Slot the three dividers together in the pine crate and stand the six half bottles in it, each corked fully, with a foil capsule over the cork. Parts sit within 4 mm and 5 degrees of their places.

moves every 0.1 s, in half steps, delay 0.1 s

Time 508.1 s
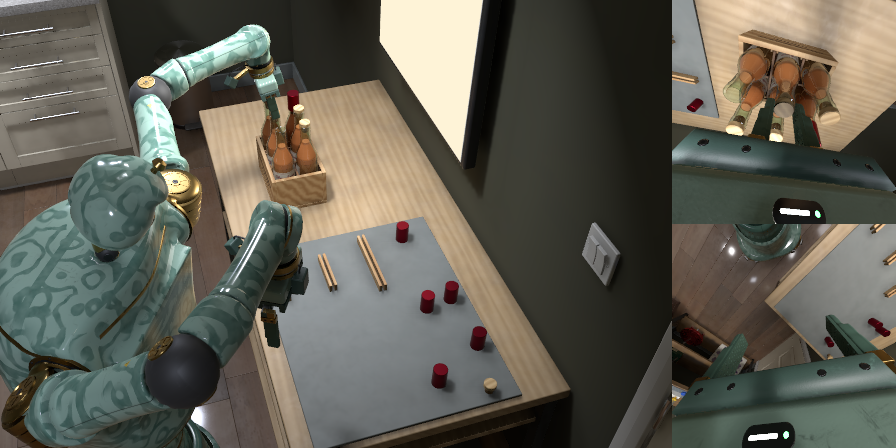C544 R473745449500600498522502597110e447687381 L456769637516599503469502595027e392723588

hold
hold
hold
L500492498
L500480498
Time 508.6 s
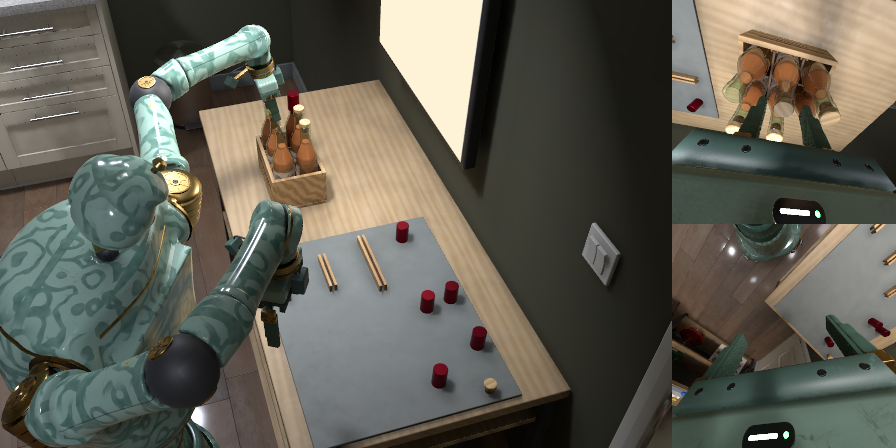C544 R473745449500600498522502597110e447687381 L457770637516599503469502595046e392723588

L515468495
L541456493
L570460482502500498500
L588474466
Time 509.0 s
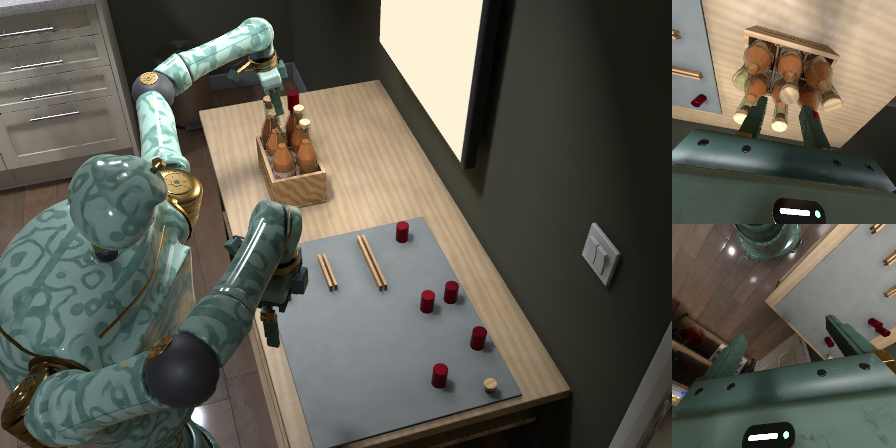C544 R473745449500600498522502597110e447687381 L461763636517599503469502595046e396720588

L594490455501500496500e546500508
L592502447501500494500e544506509
L591510441501502494500e540508505
L588518434503500493500e540510505
